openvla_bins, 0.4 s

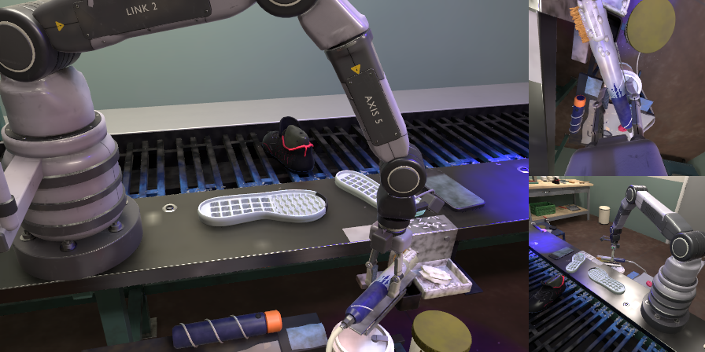R 185 165 689, 0 88 48, 73 33 -60, 26. Camera 495, 1 -88 -48

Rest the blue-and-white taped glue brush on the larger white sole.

120 89 98 128 128 128 1
